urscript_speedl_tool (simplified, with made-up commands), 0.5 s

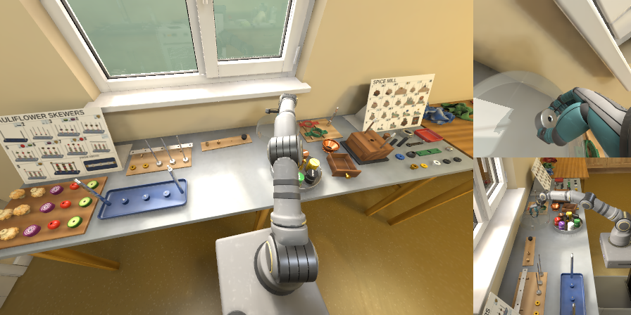R 232 532 709, 0 100 0, 29 0 96, 28, tips 12 18 104, 17 59 106, 3 58 105. Base. Camera 635, 0 76 66, 100 0 0

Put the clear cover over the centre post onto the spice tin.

speedl(in_tool([-0.084, -0.161, -0.122, -0.01, 0.00, -0.62]), a=5)
rq_move(217)
set_thumb([0.002, 0.008, -0.004])
set_index([0.001, -0.004, -0.002])
set_middle([0.000, -0.002, 0.000])
set_base([0.000, 0.000, 0.000])
